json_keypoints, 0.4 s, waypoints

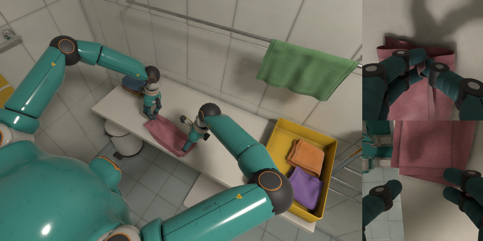R 463 -103 928, -8 28 -96, 100 5 -7, 44, tips 0 -31 146, 12 30 147, -12 30 147. L 510 137 900, -12 2 -99, 98 -16 -12, 0, tips 0 5 147, 12 -4 147, -12 -4 147. Base. Camera 94 -349 1667, 48 37 -79, 58 -81 -2
{"right": {"points": [472.9, -136.5, 1043.0, 430.7, -104.3, 930.7, 494.9, -100.8, 926.0], "thumb": [0.0, -31.4, 145.5], "index": [11.5, 30.1, 147.1], "middle": [-11.5, 30.3, 146.7]}, "left": {"points": [524.3, 134.6, 1018.7, 520.1, 135.7, 898.4, 500.5, 138.9, 900.7], "thumb": [0.0, 4.7, 146.5], "index": [11.5, -4.3, 147.4], "middle": [-11.5, -4.2, 147.1]}, "base": [0.0, 0.0, 0.000]}

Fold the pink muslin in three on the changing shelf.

{"right": {"points": [472.7, -136.5, 1043.0, 430.8, -104.3, 930.6, 494.4, -100.8, 926.1], "thumb": [0.0, -32.0, 145.5], "middle": [-11.5, 30.6, 146.7]}, "left": {"points": [532.6, 130.5, 1018.9, 528.5, 131.6, 898.6, 508.9, 134.8, 900.9], "thumb": [0.0, -11.6, 138.1], "index": [11.5, 8.3, 141.2], "middle": [-11.5, 7.4, 141.5]}}
